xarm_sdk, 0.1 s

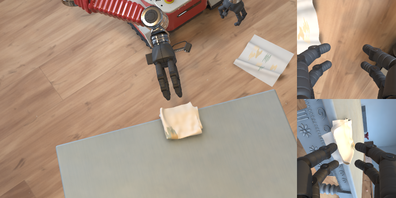R 835 -515 829, 89 -39 -25, 15 -26 95, 30, tips 19 -23 147, 18 23 147, -18 23 147, -18 -23 147. L 429 130 172, 0 0 -100, -95 -31 0, 57, tips 18 36 147, 18 -37 147, -18 -37 146, -18 37 146. Camera 1357 -884 2164, -37 20 -91, 58 81 -6
right.set_servo_cartesian([834.9, -514.7, 828.9, 104.4, -10.1, 63.9])
right.set_gripper_position(205)
right.move_thumb(18.6, -23.4, 147.1)
right.move_index(18.4, 23.0, 146.7)
right.move_middle(-18.4, 23.5, 146.7)
right.move_ring(-18.4, -23.1, 146.8)
left.set_servo_cartesian([429.3, 129.9, 171.7, 179.8, 0.1, -71.8])
left.set_gripper_position(382)
left.move_thumb(18.4, 36.1, 146.5)
left.move_index(18.4, -36.6, 146.8)
left.move_middle(-18.4, -36.8, 146.4)
left.move_ring(-18.4, 36.7, 146.3)

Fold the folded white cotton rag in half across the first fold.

right.set_servo_cartesian([833.8, -515.0, 816.9, 102.6, -2.3, 66.8])
right.set_gripper_position(206)
right.move_index(18.4, 23.3, 146.8)
right.move_middle(-18.4, 23.0, 147.2)
right.move_ring(-18.4, -22.9, 146.8)
left.set_servo_cartesian([429.2, 129.8, 171.7, 179.8, 0.0, -71.8])
left.set_gripper_position(385)
left.move_thumb(18.4, 36.9, 145.9)
left.move_index(18.4, -36.7, 146.7)
left.move_middle(-18.4, -36.2, 146.6)
left.move_ring(-18.4, 36.1, 146.7)
